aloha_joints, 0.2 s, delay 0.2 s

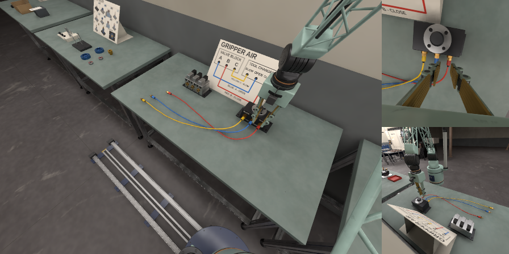R joints -26 35 117 0 27 25, 633 298 108, 1 0 -100, 3 -100 0, 34. Torso joints 162. Base. Camera 35 256 731, 44 37 -82, 65 -76 0
[-0.460, 0.619, 2.044, -0.003, 0.473, 0.431, 0.19, 0.162, 0.000, 0.000, 0.000]

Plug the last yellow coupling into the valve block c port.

[-0.599, 0.615, 1.994, 0.008, 0.530, 0.323, 0.25, 0.162, 0.000, 0.000, 0.000]
